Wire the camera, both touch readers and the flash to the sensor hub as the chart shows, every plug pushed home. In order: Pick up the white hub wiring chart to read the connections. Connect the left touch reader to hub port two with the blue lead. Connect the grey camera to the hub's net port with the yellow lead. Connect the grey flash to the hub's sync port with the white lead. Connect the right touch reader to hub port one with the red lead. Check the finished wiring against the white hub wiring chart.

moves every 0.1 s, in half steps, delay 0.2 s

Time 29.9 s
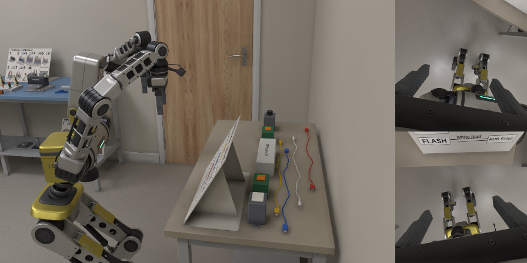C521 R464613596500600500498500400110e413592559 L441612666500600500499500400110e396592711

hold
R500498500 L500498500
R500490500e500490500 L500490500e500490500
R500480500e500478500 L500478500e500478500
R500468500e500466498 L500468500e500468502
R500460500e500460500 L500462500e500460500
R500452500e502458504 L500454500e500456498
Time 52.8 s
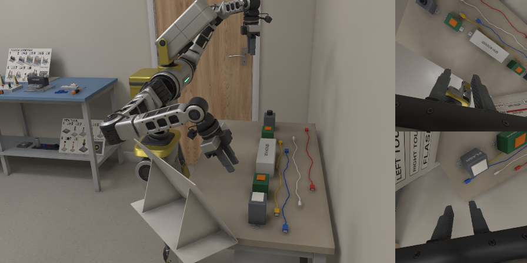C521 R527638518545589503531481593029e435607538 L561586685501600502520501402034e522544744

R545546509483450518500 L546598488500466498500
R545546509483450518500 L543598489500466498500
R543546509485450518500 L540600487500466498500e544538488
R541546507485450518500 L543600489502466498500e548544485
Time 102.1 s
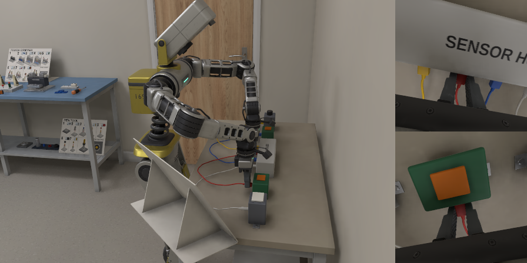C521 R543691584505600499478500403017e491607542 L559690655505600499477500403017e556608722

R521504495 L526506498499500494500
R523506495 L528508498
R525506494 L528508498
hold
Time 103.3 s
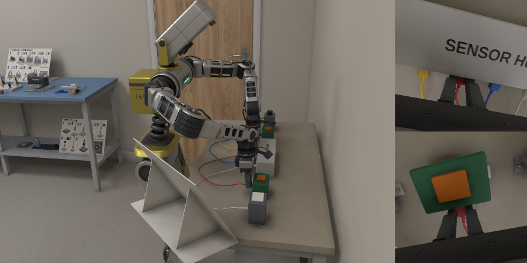C521 R544691584506600499478500402017e491607541 L560690655507600498477500403017e557608723

R500500502
R498500500 L497502505
hold
hold
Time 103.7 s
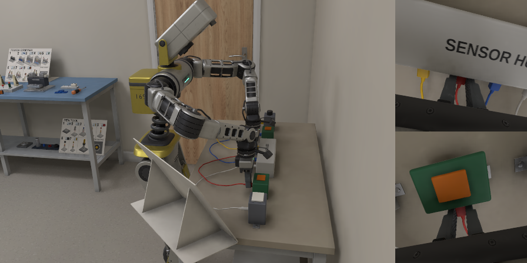C521 R544691584507600498478500402017e490607541 L560690655507600498477500403017e557608723

hold
hold
R498500500500500500517 L497502505500500502517
hold
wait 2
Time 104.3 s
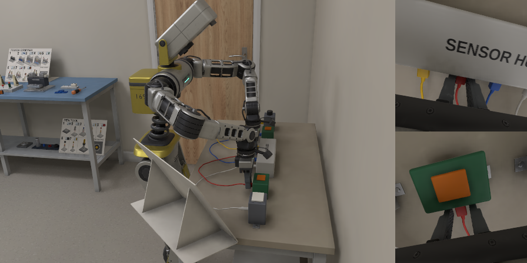C521 R544691584507600498478500402034e490607541 L560690656507600498477499403034e556608723

R496476501 L496476501
R488436503 L488434501
R483416496498516502500 L487424507500498500500
R477430478498546509500e479468490 L493456516
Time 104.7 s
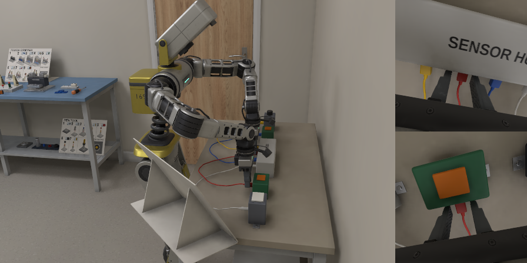C521 R543685584507600499478500402034e488605540 L559684656507600498477500403034e557604725

R476446466497566513500 L503486522502496500500
R477452462497572515500 L505492523
R475452462499574515500 L503492524500496500500
R476448464501574514500 L503490522
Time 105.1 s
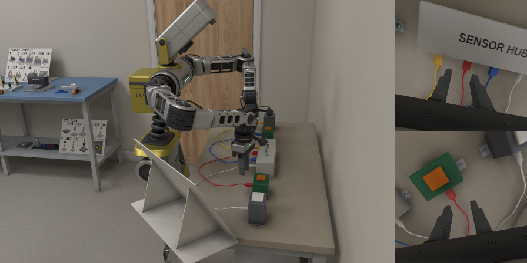C521 R538671578498600496441495420034e483600538 L559678660507600499480500402034e556600729

R474450467503574514526 L503492522500498500500
R475450469503572516500 L505492521500496500500
R477452468505572515500 L505492523
R479450470507574513500 L505490521500496500500
